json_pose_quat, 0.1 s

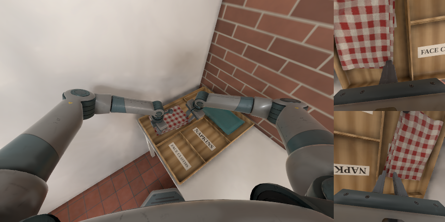R 628 -227 856, 21 11 -97, 87 44 24, 26. L 555 -6 822, 0 0 -100, -89 -46 0, 0. Base. Head -7 51. Camera 132 -11 1579, 63 -7 -78, -11 -99 0
{"right": {"position": [0.628, -0.227, 0.856], "rotation": [0.062, 0.520, 0.846, 0.101], "gripper": 0.026}, "left": {"position": [0.555, -0.006, 0.822], "rotation": [0.001, 0.853, -0.522, 0.001], "gripper": 0.000}, "base": [0.000, 0.000, 0.000], "head": [-0.114, 0.884]}

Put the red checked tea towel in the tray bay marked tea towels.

{"right": {"position": [0.632, -0.224, 0.876], "rotation": [0.028, 0.519, 0.853, 0.048]}, "left": {"position": [0.554, -0.005, 0.820], "rotation": [0.001, 0.853, -0.522, -0.001]}}
